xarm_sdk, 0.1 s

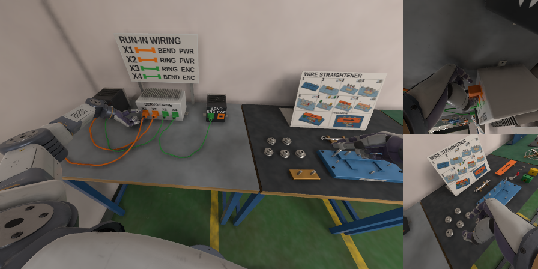R 514 -306 221, 36 60 -71, 70 -68 -21, 23, tips 15 20 124, 15 73 125, 6 43 74, -10 40 66, -22 39 60. L 627 549 51, 74 -67 -7, 13 4 99, 23, tips 12 -20 123, 16 -75 126, 7 -43 69, -10 -41 59, -22 -40 54. Base. Head 17 46. Camera 127 24 540, 67 21 -72, 29 -96 0
right.set_servo_cartesian([513.9, -306.4, 221.1, -163.5, -41.9, 34.8])
right.set_gripper_position(202)
right.move_thumb(15.3, 20.4, 124.0)
right.move_index(15.0, 73.1, 125.4)
right.move_middle(6.1, 43.3, 74.1)
right.move_ring(-9.9, 40.4, 66.2)
right.move_little(-21.6, 39.5, 59.6)
left.set_servo_cartesian([626.9, 549.4, 51.0, 94.0, 6.6, 48.6])
left.set_gripper_position(207)
left.move_thumb(12.2, -20.4, 123.5)
left.move_index(15.6, -74.5, 125.7)
left.move_middle(6.8, -42.9, 68.7)
left.move_ring(-10.3, -41.4, 59.3)
left.move_little(-21.6, -40.3, 54.3)
base.move(0.0, 0.0, 0.0)
head.move(17.1, 45.8)

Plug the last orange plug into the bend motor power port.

right.set_servo_cartesian([513.8, -306.6, 221.2, -163.5, -42.0, 34.8])
right.set_gripper_position(201)
right.move_thumb(15.4, 20.3, 124.0)
right.move_index(14.9, 73.1, 125.3)
right.move_middle(6.0, 43.3, 74.2)
right.move_ring(-9.9, 40.4, 66.3)
right.move_little(-21.5, 39.5, 59.7)
left.set_servo_cartesian([626.9, 549.1, 51.2, 94.1, 6.5, 48.6])
left.set_gripper_position(217)
left.move_thumb(14.1, -19.1, 124.2)
left.move_index(15.4, -73.7, 125.9)
left.move_middle(5.9, -43.3, 73.7)
left.move_ring(-10.3, -40.1, 63.3)
left.move_little(-20.8, -38.0, 57.5)
base.move(0.0, 0.1, 0.0)
